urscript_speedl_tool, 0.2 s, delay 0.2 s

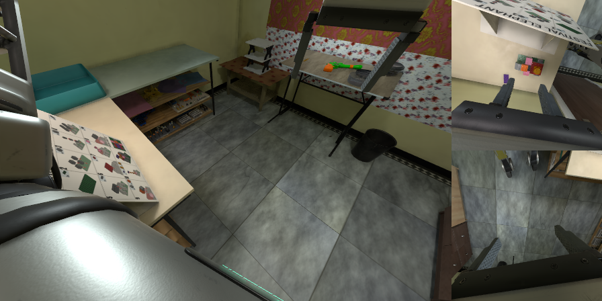R 191 124 280, 0 100 0, -91 0 42, 110. L -544 230 155, 0 100 0, 70 -1 -71, 50. Base. Head 25 50. Camera 1342, 0 77 64, 100 0 0

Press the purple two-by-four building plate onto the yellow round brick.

speedl(in_tool([-0.001, -0.002, 0.000, 0.00, 0.00, 0.00]), a=5) # right
rq_move(0) # right
speedl(in_tool([0.000, 0.000, 0.000, 0.00, 0.00, 0.00]), a=5) # left
rq_move(139) # left
set_base([-0.003, 0.000, 0.24])
set_head([0.00, 0.00])
